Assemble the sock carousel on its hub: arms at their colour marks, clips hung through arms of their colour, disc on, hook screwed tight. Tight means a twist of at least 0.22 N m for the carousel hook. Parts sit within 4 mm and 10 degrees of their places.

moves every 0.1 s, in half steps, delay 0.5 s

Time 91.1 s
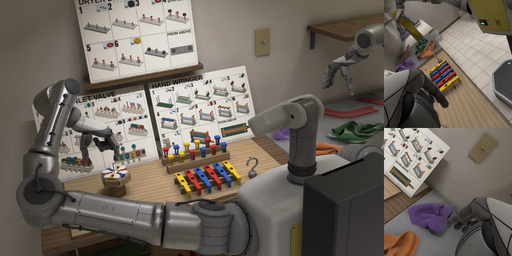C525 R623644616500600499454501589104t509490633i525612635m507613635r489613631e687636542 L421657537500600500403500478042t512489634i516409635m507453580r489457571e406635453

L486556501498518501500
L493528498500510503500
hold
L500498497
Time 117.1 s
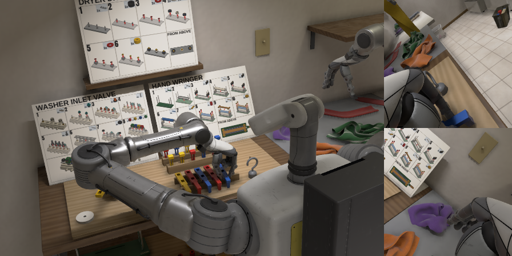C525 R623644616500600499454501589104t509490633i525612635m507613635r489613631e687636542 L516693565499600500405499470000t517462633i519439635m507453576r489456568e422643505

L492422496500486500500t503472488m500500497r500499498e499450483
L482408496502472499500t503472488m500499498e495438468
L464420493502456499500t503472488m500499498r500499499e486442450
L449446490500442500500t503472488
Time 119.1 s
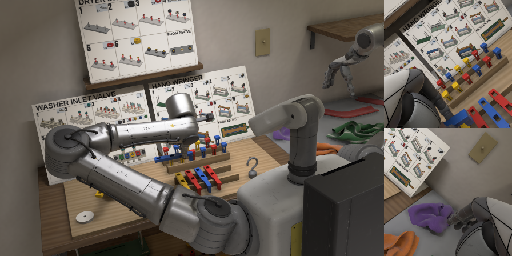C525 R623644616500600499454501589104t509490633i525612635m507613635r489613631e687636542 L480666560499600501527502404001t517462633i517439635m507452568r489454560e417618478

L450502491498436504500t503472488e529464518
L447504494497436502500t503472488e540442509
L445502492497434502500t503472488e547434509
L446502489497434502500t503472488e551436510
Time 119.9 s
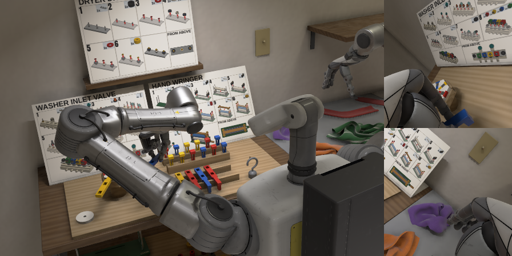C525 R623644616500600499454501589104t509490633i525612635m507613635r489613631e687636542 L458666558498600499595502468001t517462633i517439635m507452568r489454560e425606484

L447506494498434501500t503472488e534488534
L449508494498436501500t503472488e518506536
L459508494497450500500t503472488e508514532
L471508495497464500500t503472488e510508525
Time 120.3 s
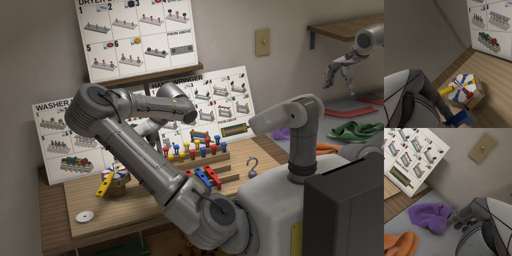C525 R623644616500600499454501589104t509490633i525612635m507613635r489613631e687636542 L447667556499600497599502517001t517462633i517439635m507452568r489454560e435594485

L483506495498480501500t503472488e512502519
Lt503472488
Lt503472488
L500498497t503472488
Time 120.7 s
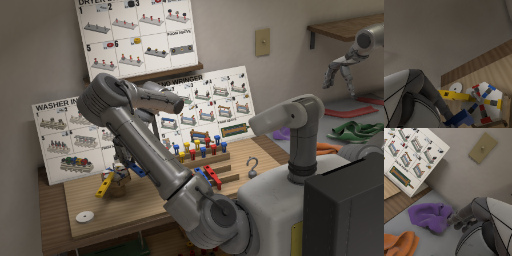C525 R623644616500600499454501589104t509490633i525612635m507613635r489613631e687636542 L436668555500600496579503561001t517462633i517439635m507452568r489454560e442592491

Lt503472488
L499502493502498499500t503472488
L500504487504496499500t503472488
L500506487t504472488
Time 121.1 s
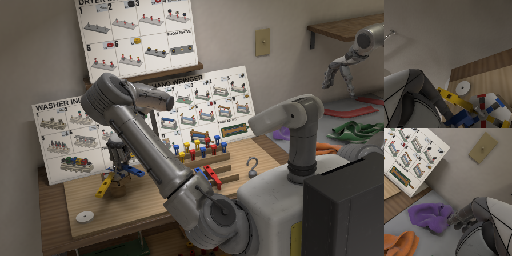C525 R623644616500600499454501589104t509490633i525612635m507613635r489613631e687636542 L432670554501600495567503574001t517462633i517439635m507452568r489454560e443592494

L501508492t504472488
L500512497t504472488
L500512497t504472488
L499510496t504472488
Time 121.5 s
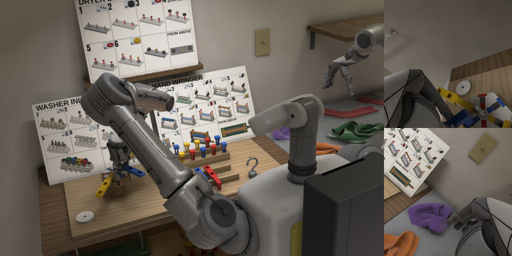C525 R623644616500600499454501589104t509490633i525612635m507613635r489613631e687636542 L432670554501600496566503575001t517462633i517439635m507452568r489454560e443592494

L498510497t504472488
L498510497t504472488
L499510498t504471488
L500510497t504471488
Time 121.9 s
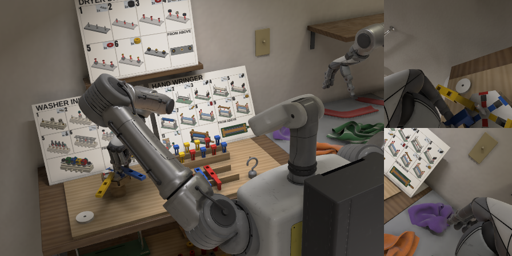C525 R623644616500600499454501589104t509490633i525612635m507613635r489613631e687636542 L432672553501600497566502575001t517462633i517439635m507452568r489454560e442592493

L500510497t504472488
L500508497t503472488
Lt503472488
Lt503472488
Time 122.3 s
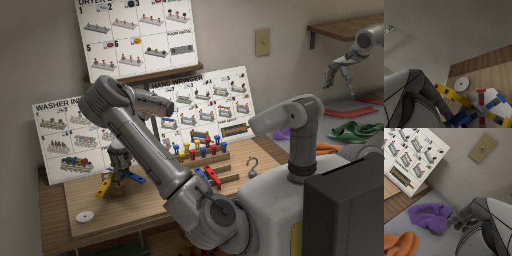C525 R623644616500600499454501589104t509490633i525612635m507613635r489613631e687636542 L432675553501600496566502575001t517462633i517439635m507452568r489454560e441593493

Lt503472488
Lt503472488
Lt502480492i503519492
Lt501494498i501506498
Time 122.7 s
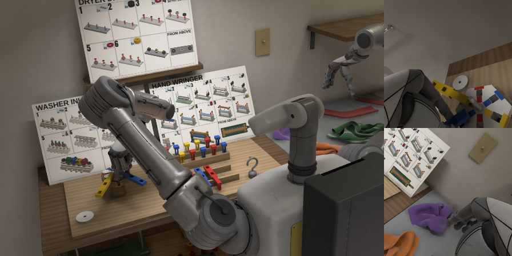C525 R623644616500600499454501589104t509490633i525612635m507613635r489613631e687636542 L432677553501600497566502575001t517462633i517438635m507452568r489454560e441594494

Lt500501500i500499500
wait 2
Lt500501500i500500499
Lt500502500i500498500
Lt500502500i500497500
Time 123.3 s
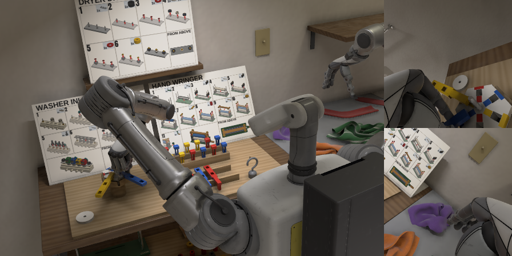C525 R623644616500600499454501589104t509490633i525612635m507613635r489613631e687636542 L432677553501600497566502575002t516463633i517438635m507452568r489454560e441594494

L499494496
L499472496i499498500m500501505r500502505
L505446496500504500500r500503507
L518418501500516500500m500501508r500503507
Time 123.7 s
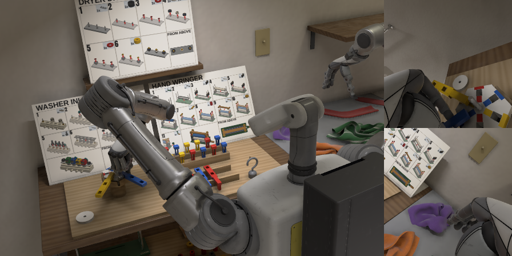C525 R623644616500600499454501589104t509490633i525612635m507613635r489613631e687636542 L432677553501600497566502575005t516465634i517436635m507452568r489454560e441594494

L529408505500534500500m500500506r500501506
L537422504500550500500i500499500m500499504
L540444502500560500500m500500502e508474465
L541464501502564499500m500500502e502480463
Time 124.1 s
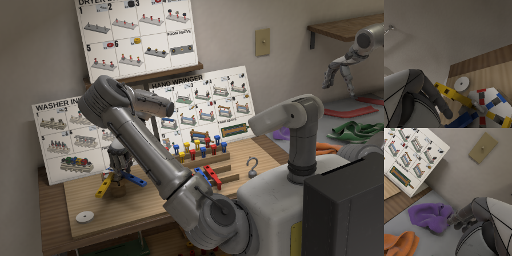C525 R623644616500600499454501589104t509490633i525612635m507613635r489613631e687636542 L432673553501600497566502575008t516466634i517432635m507453570r489455563e441593493

L544478501502566499500m500500502r500500501
L544488501502566499500i500501500m500500502
L546494500502564499500
L543500499502564499500
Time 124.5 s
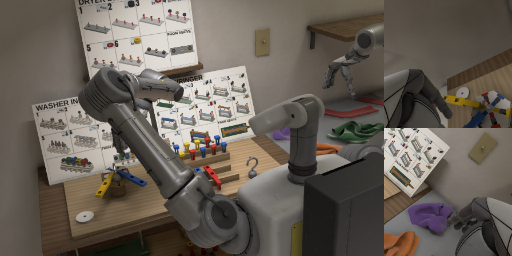C525 R623644616499600499454501589104t509490633i525612635m507613635r489613631e687636542 L439656554500600496585502553008t516466634i517431635m507453577r489457570e444587487

L543502499502564499500
L544504501502566499500e477510470
L545506503500566497500e475512471
L544508504500566497500e472520474
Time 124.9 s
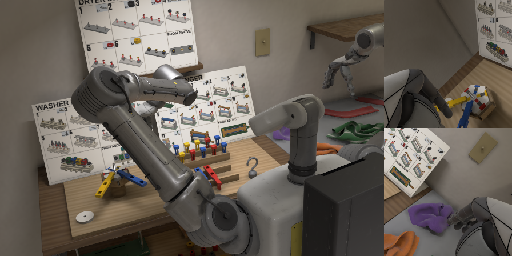C525 R623644616500600499454501589104t509490633i525612635m507613635r489613631e687636542 L448652555499600497600502507008t516466634i517431635m507453580r489457571e443584478

L544512504502564496500e470524475
L544514504502564496500
L544514504500564497500
L544516501500566497500
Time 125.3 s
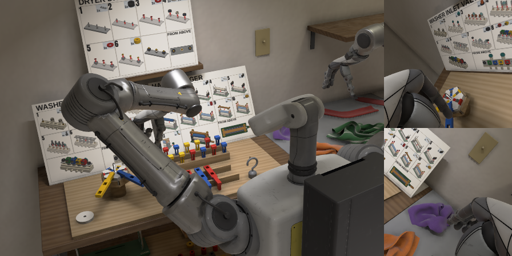C525 R623644616500600499454501589104t509490633i525612635m507613635r489613631e687636542 L458652556497600498591502459008t516466634i517432635m507453580r489457571e438585472

L544520501502566496500
L542522502502564496500e474528493
L544522504499564496500e480524500
L545524503499566496500e482526506
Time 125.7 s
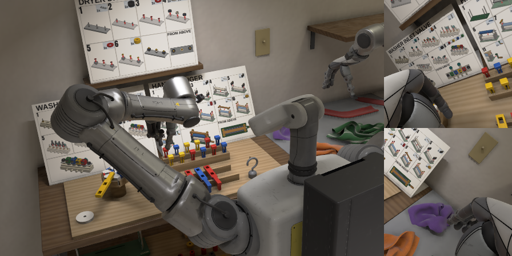C525 R623644616500600499454501589104t509490633i525612635m507613635r489613631e687636542 L468655557497600499561501421008t516466634i517432635m507453580r489457571e432589467

L544526504500566497500e485526510
L544528504500564497500
L545530505499564496500
L545534505499566496500
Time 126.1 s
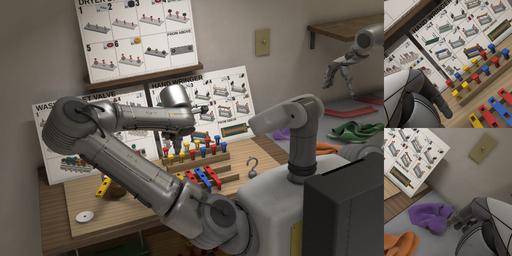C525 R623644616500600499454501589104t509490633i525612635m507613635r489613631e687636542 L478659558497600500517501402008t516466634i517432635m507453580r489457571e427595465

L545538505499566496500
L547542504498564497500
L545546503499564498500e501534566
L545552503499564498500e500546571
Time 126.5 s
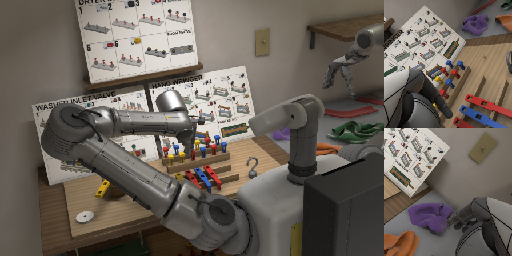C525 R623644616500600499454501589104t509490633i525612635m507613635r489613631e687636542 L488665559497600501469500405008t516466634i517432635m507453580r489457571e424600467

L541554501499562498500e500558574
L532548498499548498500
L522538498499532498500
L510520497499516498500
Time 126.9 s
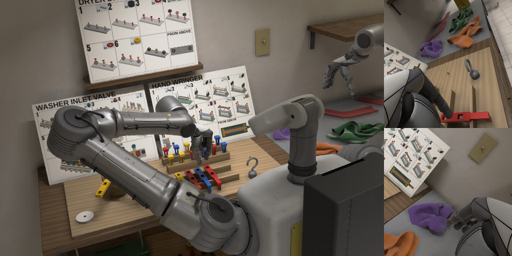C525 R623644616500600499454501589104t509490633i525612635m507613635r489613631e687636542 L498673561499600501428499431008t516466634i517432635m507453580r489457571e423605476

hold
hold
hold
L498514501
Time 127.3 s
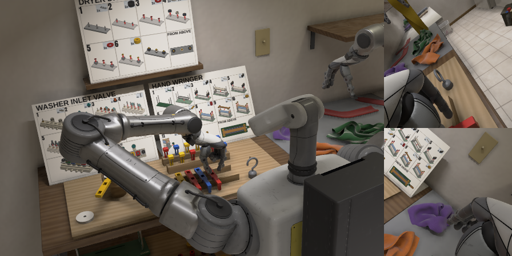C525 R623644616500600499454501589104t509490633i525612635m507613635r489613631e687636542 L507684561499600500406499465008t516466634i517432635m507453580r489457571e423615490

L497530502
L497530502
L498524501
L499514498
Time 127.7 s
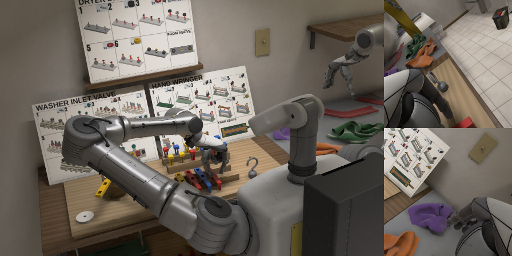C525 R623644616500600499454501589104t509490633i525612635m507613635r489613631e687636542 L507686561500600500405500469008t516466634i517432635m507453580r489457571e423618493

L500508497
hold
hold
hold
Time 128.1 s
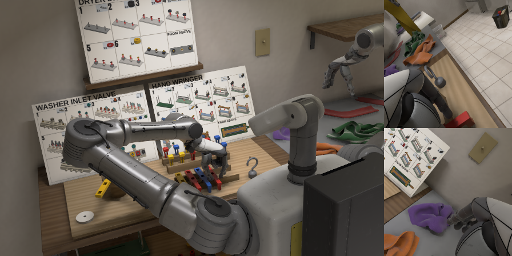C525 R623644616500600499454501589104t509490633i525612635m507613635r489613631e687636542 L507691562500600500405499469008t516466634i517432635m507453580r489457571e423621495

Lt500499500i500502500
Lt500497500i500504500
Li500504500
Lt500497500i500504500
Li500504500
Lt500497500i501504499
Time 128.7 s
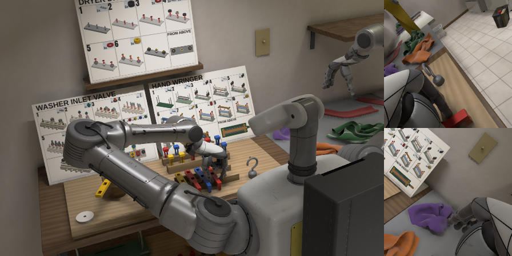C525 R623644616500600499454501589104t509490633i525612635m507613635r489613631e687636542 L507693562500600500405500469008t516466634i517432635m507453580r489457571e423622496

Lt501486495i503515494m500500498r500499498
Lt503474490i505525489m500500496r500500497
L500486497t503471487i505527487r500500497e506488501
L500460497t503471488i505527487m500500497r500500497
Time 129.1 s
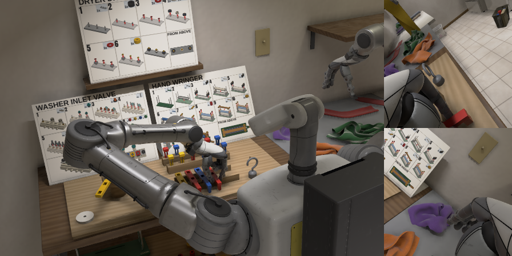C525 R623644616500600499454501589104t509490633i525612635m507613635r489613631e687636542 L507693562500600500405500469003t516464634i517436636m507453580r489457571e423622496

L490436497503496500500t503471488m500500497r500500497
L470418498503488500500t503472488i505528487m500500497r500500497
L446416496500478500500t503472488m500500497r500499497
L428428496500468500500t503472487m500500497r500499497e485468433
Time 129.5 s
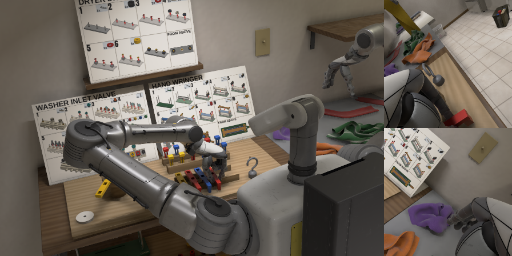C525 R623644616500600499454501589104t509490633i525612635m507613635r489613631e687636542 L507693562500600500405500469001t516462634i517438635m507453577r489457569e423622496

L418440496500464500500t503472487m500500497r500499497e486472427
L417446494500462500500t503472488i505528486m500500497r500499497e487480429
L418452493500462500500t503473488m500499497e488486433
L421454491501462502500t503472488r500499499e491486436
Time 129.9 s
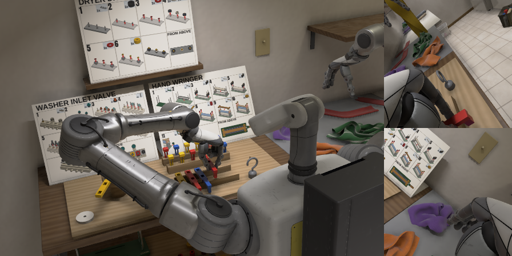C525 R623644616499600499454501589104t509490633i525612635m507613635r489613631e687636542 L503679562499600501407500463000t517462634i518438635m507453573r489457565e422617490

L421456491501462502500t503472488m500499499r500499499e494488441
L420460492501462502500t503472488e495492445
L420464492501464502500t503472488e497496451
L419468495501464502500t503472488e497498457
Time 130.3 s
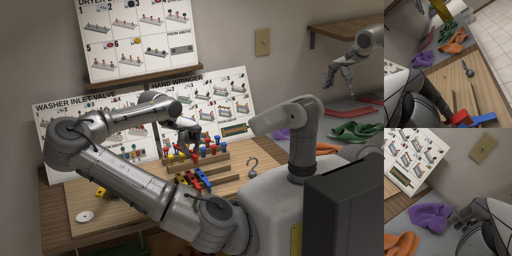C525 R623644616499600499454501589104t509490633i525612635m507613635r489613631e687636542 L486666562500600501420501439000t517462633i517438635m507453570r489455561e419611474

L418470496501462502500t503472488e498500461
L418474493501462502500t503472488e497500464
L420478492501462502500t503472488
L421480491502462503500t503472488
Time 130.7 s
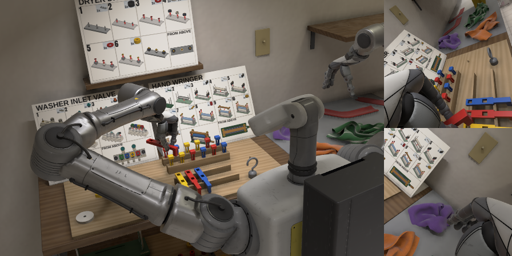C525 R623644616499600499454501589104t509490633i525612635m507613635r489613631e687636542 L468657560499600502440501420001t517462633i517438635m507452568r489454560e417609461

L423482492502462503500t503472488
L424486494501462502500t503472488
L422494495501462502500t503472488
L421502493500462503500t503472488e500502490
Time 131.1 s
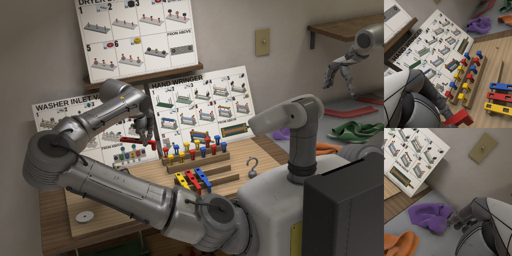C525 R623644616500600499454501589104t509490633i525612635m507613635r489613631e687636542 L451651560499600502465502406001t517462633i517438635m507452568r489454560e416609451

L420512492500462503500t503472488
L419526490501462504500t503472488
L428552493501468504500t503472488
L446578496501476502500t503472488
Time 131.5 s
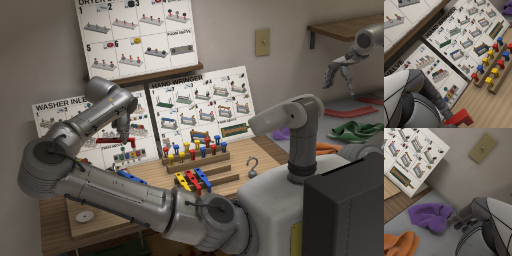C525 R623644616500600499454501589104t509490633i525612635m507613635r489613631e687636542 L434648559498600503493503400001t517462633i517438635m507452568r489454560e416610446

L467586500501484502500t503472488
L490570500t503472488e492516506
L502542499t503472488
L503516498t503472488
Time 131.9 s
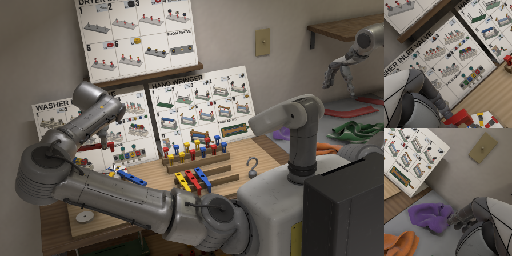C525 R623644616500600499454501589104t509490633i525612635m507613635r489613631e687636542 L417652557496600502521503402001t517462633i517438635m507452568r489454560e415612443

Lt503472488
Lt503472488
Lt503472488
L500502497t503472488
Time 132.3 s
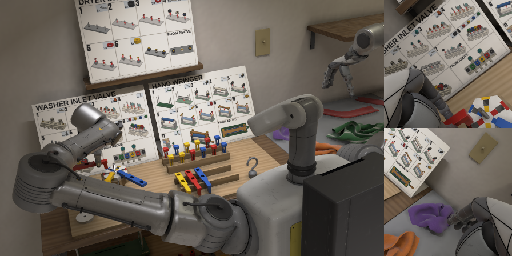C525 R623644616500600499454501589104t509490633i525612635m507613635r489613631e687636542 L411668558495600502530503405001t517462633i517438635m507452568r489454560e413617443

L498506497502498499500t503472488
L496510495503496498500t503472488
L496510495t503472488
L499512496t503472488
L500512497t503472488
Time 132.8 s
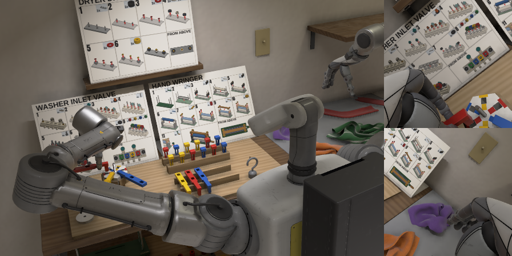C525 R623644616500600499454501589104t509490633i525612635m507613635r489613631e687636542 L411669558495600502530504405001t517462633i517438635m507452568r489454560e412617443

L500512500t503472488
L500510500t503472488
L502510499t503472488
L502510499t503472488
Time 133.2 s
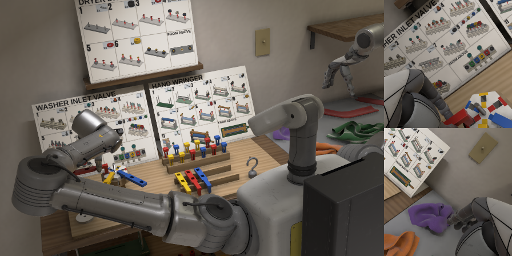C525 R623644616500600499454501589104t509490633i525612635m507613635r489613631e687636542 L411671557496600503531505405001t517462633i517438635m507452568r489454560e412618442

L499512498t503472488
L499512498t503472488
L500510497t503472488
L502506499t503472488
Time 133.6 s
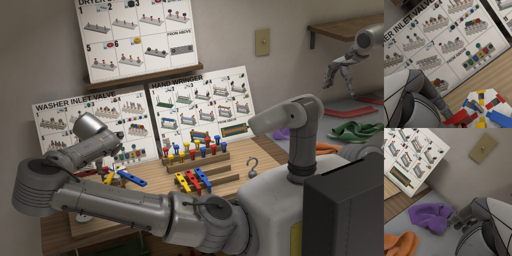C525 R623644616500600499454501589104t509490633i525612635m507613635r489613631e687636542 L411674558496600503531504405001t517462633i517438635m507452568r489454560e412619443

Lt503472488
Lt503472488
Lt503472488
Lt503472488
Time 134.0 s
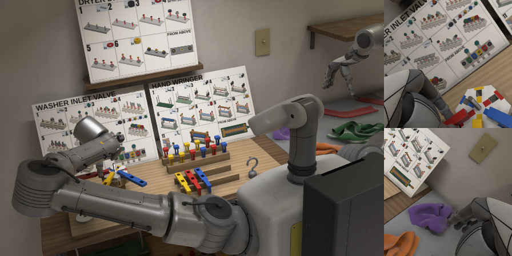C525 R623644616500600499454501589104t509490633i525612635m507613635r489613631e687636542 L411677558496600503531504405001t517462633i517438635m507452568r489454560e411620443

Lt503472488
Lt503472488
Lt503472488
Lt503472488
Lt501486495i502515494
Lt500499500i500501500
Lt500501500i500499500
hold
Lt500500499i500500499
Li500499500
Lt500503500i500497500
Li499497500
